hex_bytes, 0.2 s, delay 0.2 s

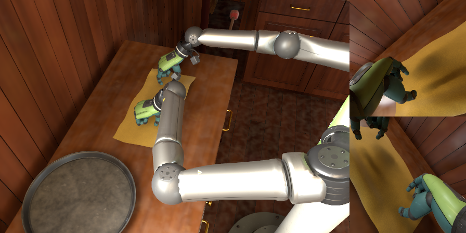R -29 890 913, 0 100 0, -98 0 -19, 30, tips 15 16 125, 15 77 126, 6 43 74, -10 40 66, -21 39 60. L -102 890 701, 0 100 -1, 97 0 -24, 29, tips 15 -16 124, 15 -77 126, 7 -43 74, -10 -40 66, -21 -39 59. Camera 927, 0 78 63, 100 0 0

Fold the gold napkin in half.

803803869800800800B098008008008008008008008008008008008008008008007FE802862800800800B1B800800800800800800800800800800800800800800800
